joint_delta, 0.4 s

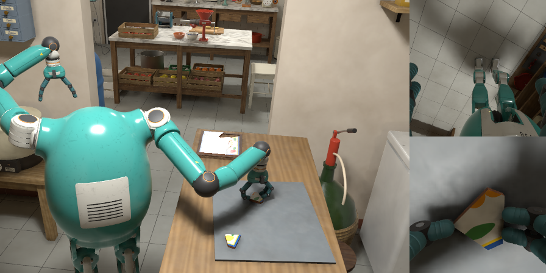R joints -59 22 72 107 71 -98 30, -175 -616 18, 0 0 -100, -1 -100 0, 47, tips 0 -32 130, 12 32 131, -12 32 131. L joints 99 51 -50 96 -75 115 -18, 420 128 314, 0 0 -100, 0 -100 0, 126, tips 0 75 145, 12 -74 147, -12 -74 147. Torso joints 486. Base. Camera -1354 58 993, 83 -31 -46, -32 -94 4

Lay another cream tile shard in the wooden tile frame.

R498499502502502499501484t500503499i500498500m500497499
